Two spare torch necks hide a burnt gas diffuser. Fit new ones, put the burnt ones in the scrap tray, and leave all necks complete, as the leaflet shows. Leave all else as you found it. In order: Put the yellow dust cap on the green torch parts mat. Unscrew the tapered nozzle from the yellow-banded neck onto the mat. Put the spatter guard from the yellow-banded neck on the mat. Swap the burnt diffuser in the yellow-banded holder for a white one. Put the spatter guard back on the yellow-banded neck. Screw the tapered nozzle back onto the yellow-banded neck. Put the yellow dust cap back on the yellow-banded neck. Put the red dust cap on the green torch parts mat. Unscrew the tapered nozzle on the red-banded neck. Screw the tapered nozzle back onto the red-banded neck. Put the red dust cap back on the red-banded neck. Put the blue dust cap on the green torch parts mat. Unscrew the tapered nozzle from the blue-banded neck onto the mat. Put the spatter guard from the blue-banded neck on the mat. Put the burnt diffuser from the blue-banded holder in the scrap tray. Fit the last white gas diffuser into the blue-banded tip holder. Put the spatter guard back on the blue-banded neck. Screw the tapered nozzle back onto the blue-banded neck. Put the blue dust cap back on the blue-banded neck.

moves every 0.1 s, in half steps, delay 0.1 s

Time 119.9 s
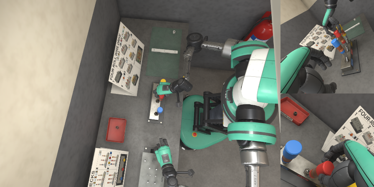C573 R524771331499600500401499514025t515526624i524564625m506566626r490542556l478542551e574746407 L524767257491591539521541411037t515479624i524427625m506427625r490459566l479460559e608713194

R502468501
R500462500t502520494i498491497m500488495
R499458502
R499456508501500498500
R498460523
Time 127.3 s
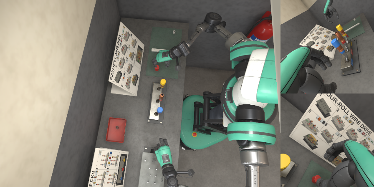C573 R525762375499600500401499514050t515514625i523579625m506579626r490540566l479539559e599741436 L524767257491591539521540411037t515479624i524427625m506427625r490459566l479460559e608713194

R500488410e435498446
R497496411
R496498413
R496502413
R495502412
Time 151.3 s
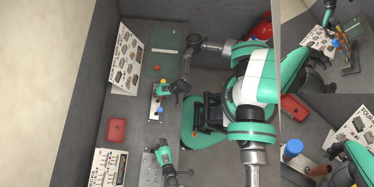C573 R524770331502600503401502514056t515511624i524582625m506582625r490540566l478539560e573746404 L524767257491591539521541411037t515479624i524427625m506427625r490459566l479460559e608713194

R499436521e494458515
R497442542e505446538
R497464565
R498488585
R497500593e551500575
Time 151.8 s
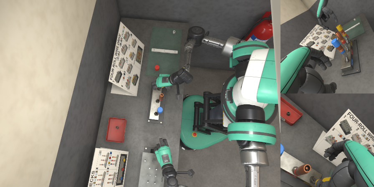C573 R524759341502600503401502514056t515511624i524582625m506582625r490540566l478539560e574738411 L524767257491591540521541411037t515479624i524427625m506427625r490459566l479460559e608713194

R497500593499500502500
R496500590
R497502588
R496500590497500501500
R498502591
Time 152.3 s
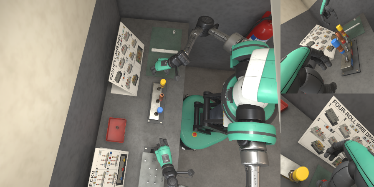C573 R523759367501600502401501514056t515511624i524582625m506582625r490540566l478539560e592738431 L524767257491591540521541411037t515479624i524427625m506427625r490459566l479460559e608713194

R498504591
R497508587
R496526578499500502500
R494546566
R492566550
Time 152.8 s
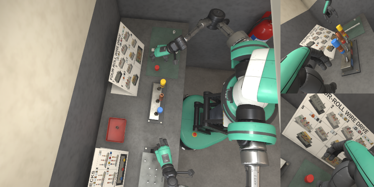C573 R522763387500600501401500513056t515511624i524582625m506582625r490540566l478539560e605737440 L524767257491591540521541411037t515479624i524427625m506427625r490459566l479460559e608713194

R491580535
R495588526499500502500
R497590520
R498590516
R498590510
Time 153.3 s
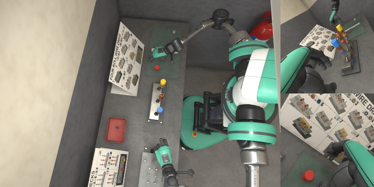C573 R520785396500600501401500513056t515511624i524582625m506582625r490540566l478539560e614741442 L524767257491591539521541411037t515479624i524427625m506427625r490459566l479460559e608713194

R500586506
R501580503
R502570501
R500558500
R500546500
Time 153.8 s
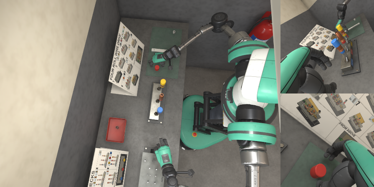C573 R520808397500600501401500513056t515511624i524582625m506582625r490540566l478539560e615748441 L524767257491591539521541411037t515479624i524427625m506427625r490459566l479460559e608713194

R500534500
R500518500
hold
hold
R503500499t500503500i500497500m500497500
Rt500505500i500495500m500495500
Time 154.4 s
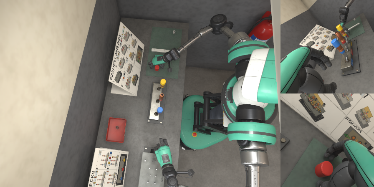C573 R520812397499600501401499513056t515511624i524582625m506582625r490540566l478539560e615750440 L524767257491591539521541411037t515479624i524427625m506427625r490459566l479460559e608713194

R503500499t500505500i500495500m500495500
Rt500505500i500495500m500495500
Rt500504500i500495500m500495500
Rt500504500i500495500m500495500
Rt500504500i500495500m500495500
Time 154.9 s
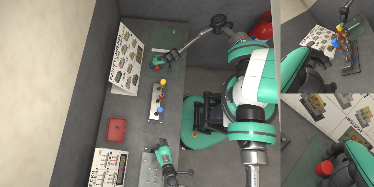C573 R520812397499600501401499513041t515518624i524574625m506575625r490540566l478539560e616750440 L524767257491591539521541411037t515479624i524427625m506427625r490459566l479460559e608713194

Rt500504500i500495500m500495500
Rt500504500i500495500m500495500
Rt500504500i500495500m500495500
Rt500504500i500494500m500495500
Rt500499500i500497500m500495500
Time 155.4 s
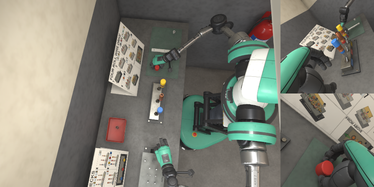C573 R520812397499600501401499513030t515522624i524567626m506568626r490540566l478539560e616750440 L524767257491591539521541411037t515479624i524427625m506427625r490459566l479460559e608713194

Rt500506499i499497499m500497499l501500499
Rt502519495i499492497m500493496r500500498l501500498
R500498500t503531490i498488495m500489494r500500497l501500497
R500488500t503532489i498486495m499487494
R501474498i498485495m499486494r500500497l500500497e498484506
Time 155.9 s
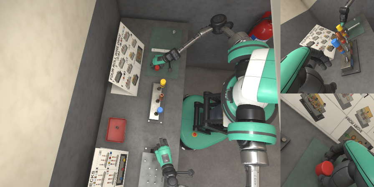C573 R520812397500600501401499513026t515524624i524565625m506566625r490540564l479539558e615750440 L524767257491591539521541411037t515479624i524427625m506427625r490459566l479460559e608713194

R500458500t503527491i498487496m499487495r500500497
R499446502t502521494i498490497m500490496l500500498
R499432502r500500497l501501498
R501420503l501501498
R499410502r500501497l500501498
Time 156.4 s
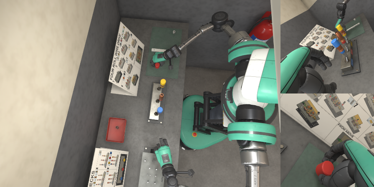C573 R520801397499600501401499513026t515525624i523565625m506566625r490540560l479540555e616746442 L524767257491591539521541411037t515479624i524427625m506427625r490459566l479460559e608713194

R501408498t502523493i499489497m500489496l500500498
R502410488t503526492i499487496m500488495l500501498
R504414478t502524493i499488497m500488496r499501499
R506416468t503526492i498487496m499487495l500501499
R507418460t502521494i498490497m499490496r500501499
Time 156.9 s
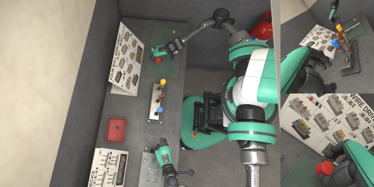C573 R521777395499600501401499513025t515525624i524565625m507566625r490541557l479541552e613740443 L524767257491591539521540411037t515479624i524427625m506427625r490459566l479460559e608713194

R509426448t502522494i498489497m499489496r500501499e458486486
R511440436t503525492i498487496m500487495
R510460423t502521494i498490497m500489496r500502499
R511476414t503524493i498488497m500488496
R512484411t502522494i498489497m499489496
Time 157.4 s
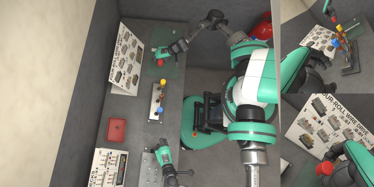C573 R523760380499600501401499513025t515525624i524565625m506566625r490542556l478542551e602738438 L524767257491591539521540411037t515479624i524427625m506427625r490459566l479460559e608713194

R512486411t502524492i499488496m499488495
R510490412t503527491i498486495m499486494
R505494412t503530490i498485495m500485494e439498445
R498496409t503527491i498487496m500487495
R493498410t502521494i498490497m500490496
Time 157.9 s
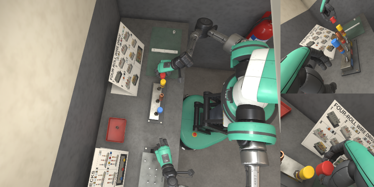C573 R526757354499600501401499514025t515525624i524564625m506565625r490543556l478542551e582739422 L524767257491591539521540411037t515479624i524427625m506427625r490459566l479460559e608713194

R494504414
R497508424
R499516440i499490497
R500524455
R499528474
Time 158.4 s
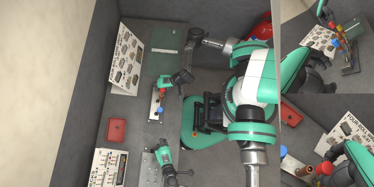C573 R525759335500600501401500513025t515525624i524565625m506566625r490543556l478542551e573740409 L524767257491591539521540411037t515479624i524427625m506427625r490459566l479460559e608713194

R500526489e499506497
R501516498
hold
hold
hold
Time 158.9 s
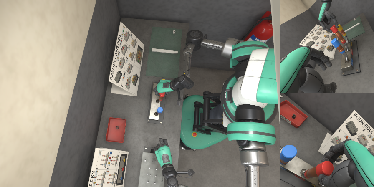C573 R524764332499600501401499513025t515525624i524565625m506566625r490543556l478542551e573741407 L524767257491591539521540411037t515479624i524427625m506427625r490459566l479460559e608713194

R500504500
R499510497
R501514498
R500514500499500502500
R500516500
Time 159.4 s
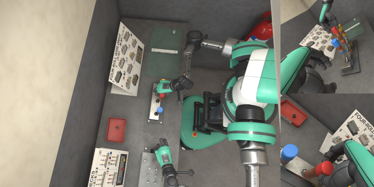C573 R524766331499600501401499513025t515525624i524565625m506566625r490543556l478542551e573742407 L524767257491591539521541411037t515479624i524427625m506427625r490459566l479460559e608713194

R500518500498500499500
R500518500
R498516499
R498516499499500502500
R501516498
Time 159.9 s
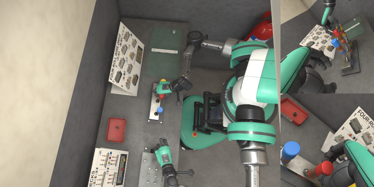C573 R524771331499600500401499513025t515525624i524564625m506566625r490543556l478542551e574745408 L524767257491591539521541411037t515479624i524427625m506427625r490459566l479460559e608713194

R501514498t503522494
R501510498
R501508498
R501506498
Rt504525493i498489497m499489496
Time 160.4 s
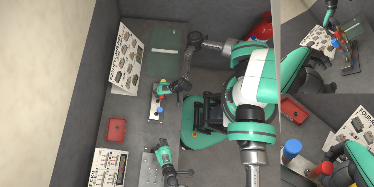C573 R524773331498600499401498514025t515525624i524564625m506566625r490543556l478542551e575746408 L524767257491591539521541411037t515479624i524427625m506427625r490459566l479460559e608713194

Rt504528491i498487496m499487495
R500506500t505531489i498486495m499486494
hold
Rt503523493i498489497m500489496
R500504500t501508498i499496499m500496499
R500502500t500499500i500501500m500501500
Rt500499500i500501500m500501500
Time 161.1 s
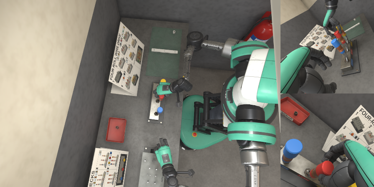C573 R524773331498600499401498513026t515524624i524565625m506566625r490543556l478542551e575746408 L525767257491591539521541411037t515479624i524427625m506427625r490459566l479460559e608713194

R500500500t500499500i500502500m500502500
Rt500498500i500502500m500502500
R500496500t500495500i500507500m500507500r500499501l500499501
Rt500490500i500512500m500512500r500499502l501498503
Rt500490500i500514500m500513500r500498506l500498505
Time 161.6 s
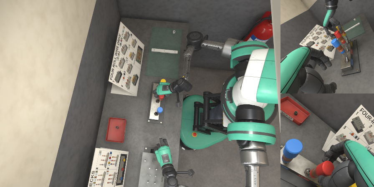C573 R524774331499600499401499513033t515521624i524568625m506570625r490543556l478541551e574746408 L524767257491591539521541411037t515479624i524427625m506427625r490459566l479460559e608713194

Rr500499504
Rt500497500m501504500r500498506
Ri499501500r500499505l500500502
R502496501
R502484501l501500502
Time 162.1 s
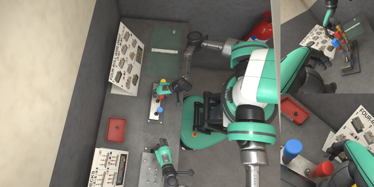C573 R524773331499600499401499513056t515511624i524582625m506582625r490540564l478539556e574746408 L524767257491591539521541411037t515479624i524427625m506427625r490459566l479460559e608713194

R500468500
R498456489r500500501l500500502
R495454473l500500502e479474471
R494468447501500498500
R492486424
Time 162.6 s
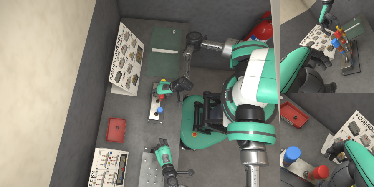C573 R524765329499600499401499513056t515511624i523582625m507582625r490540566l479539559e572742404 L524767258491591539521540411037t515479624i524427625m506427625r490459566l479460559e608713194

R491500417e472482427
R490510424e478468440
R494526448e487470467
R497540475e496482488
R498542493
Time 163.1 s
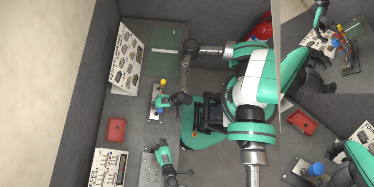C573 R522766310500600500401500513056t515511624i523582625m507582625r490540566l479539560e565736389 L524767257491591539521541411037t515479624i524427625m506427625r490459566l479460559e608713194

R500534500
R501520503
R500506500
hold
hold
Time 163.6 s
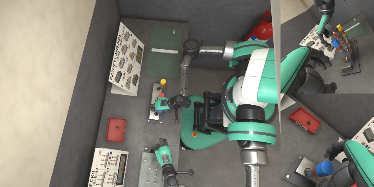C573 R521773309499600500401499513056t515511624i523582625m507582625r490540566l479539560e566737389 L524767257491591539521541411037t515479624i524427625m506427625r490459566l479460559e608713194

Rt500503500i500497500m500497500
Rt500505500i500495500m500495500
Rt500505500
Rt500505500i500495500m500495500
Rt500504500i500495500m500495500
Rt500504500i500495500m500495500
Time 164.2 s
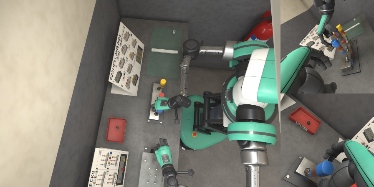C573 R521773309499600500401499513044t515517624i523576625m507576625r490540566l479539560e566737389 L524767257491591539521541411037t515479624i524427625m506427625r490459566l479460559e608713194

Rt500504500i500495500m500495500
Rt500504500i500495500m500495500
Rt500504500i500495500m500495500
Rt500504500i500495500m500495500
Rt500504500i500495500m500495500
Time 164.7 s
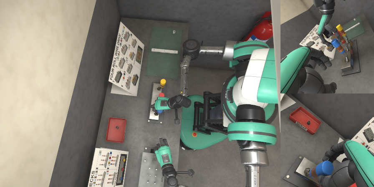C573 R521773309499600500401499513030t515523624i523568625m507568625r490540566l479539560e566737389 L524767257491591539521541411037t515479624i524427625m506427625r490459566l479460559e608713194

Rt500499500i500495500m500495500
Rt500506499i500498499m500498499
Rt501517496i499493498m499494497r500500497l500500498
Rt502528491i499489496m499490495
Rt503529491i498487496m499487495l501500497
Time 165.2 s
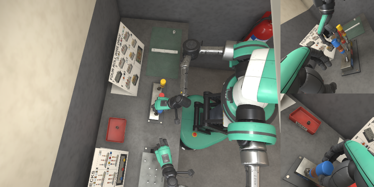C573 R521773309499600500401499513027t515524624i524565625m506566625r490540565l479539559e566737389 L524767257491591539521541411037t515479624i524427625m506427625r490459566l479460559e608713194

Rt502520494i499490497m500489496r500500497l501501497
Rt502519495m500490496
Rr500500497l500500498
Rr500500497l500500498
hold
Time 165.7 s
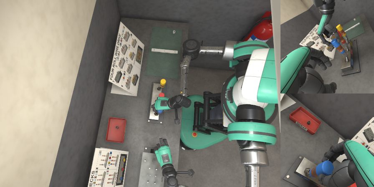C573 R521773309499600500401499513026t515525624i524565625m507566625r491540561l479540555e566737389 L524767257491591539521541411037t515479624i524427625m506427625r490459566l479460559e608713194

R502498501r500501497l500501498
R500490500
R500478500l500501498
R500466500r499501498
R499454502e494474498
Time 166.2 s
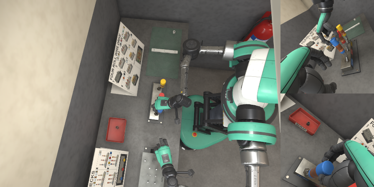C573 R521770309499600500401499514026t515525624i524565625m507566625r491541557l479541552e566736389 L524767257491591539521541411037t515479624i524427625m506427625r490459566l479460559e608713194

R499442508e495460502
R502440518e499446515
R503454544
R503476572
R503490589e524500578
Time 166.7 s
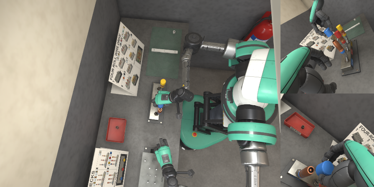C573 R522757318499600500401499513026t515525624i524565625m507566625r490542556l478541552e567727397 L524767257491591540521541411037t515479624i524427625m506427625r490459566l479460559e608713194

R503496593t502521494i498490497m499489496r500502499l500501499
R505502594501502498500t502520495m499490497
R505504594
R506504592
R508504591e554502572
